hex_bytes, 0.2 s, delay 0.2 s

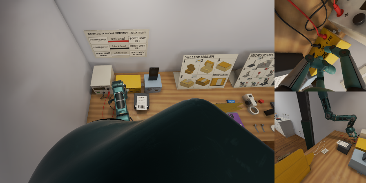R -114 807 419, -1 81 58, -2 -58 81, 32, tips 0 30 106, 19 11 153, -19 11 152. Base. Head -42 62. Camera 900, 0 88 47, 100 0 0

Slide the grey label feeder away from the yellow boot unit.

6148397E18927DF81DC7A800800800800800800800800800800800800800800
